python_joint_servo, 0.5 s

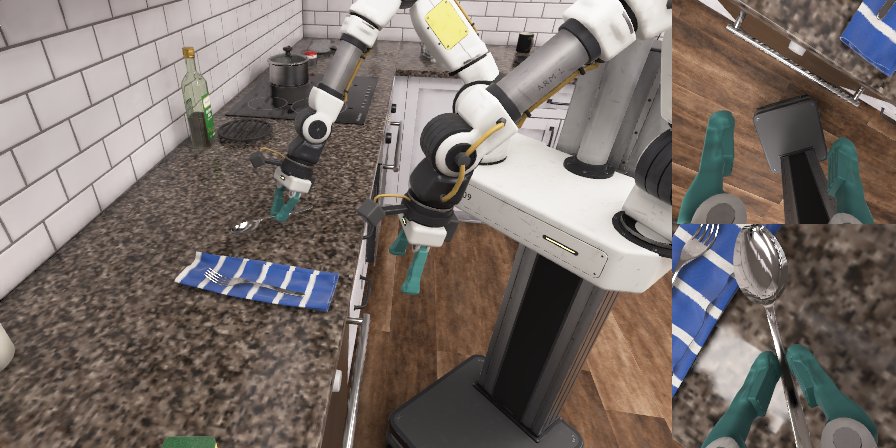R joints 63 34 34 123 -18 5 -19, 438 -358 68, 47 0 -89, -1 -100 -1, 6. L joints -18 17 9 117 -3 35 -1, 419 -8 153, 18 -11 -98, -50 -86 1, 72. Torso joints 743. Camera 785 332 557, -48 -67 -56, -81 58 0
right.servo_j([1.107, 0.596, 0.595, 2.152, -0.322, 0.087, -0.334])
right.gripper.move(0.006)
left.servo_j([-0.318, 0.290, 0.164, 2.035, -0.048, 0.611, -0.022])
left.gripper.move(0.072)
torso.move(0.743)

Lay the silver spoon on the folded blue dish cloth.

right.servo_j([-0.050, 0.584, -0.308, 2.073, 0.104, 0.045, 0.250])
right.gripper.move(0.000)
left.servo_j([-0.319, 0.290, 0.164, 2.036, -0.048, 0.611, -0.021])
